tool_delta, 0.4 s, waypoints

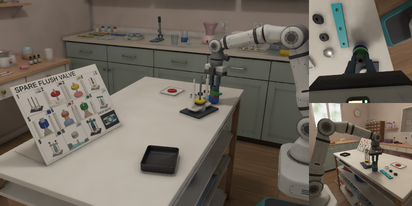R 320 506 1572, 0 100 0, 71 0 -70, 25. Base. Camera 597, 0 35 93, 100 0 0

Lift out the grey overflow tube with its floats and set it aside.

R500500503500500500475 B500500500
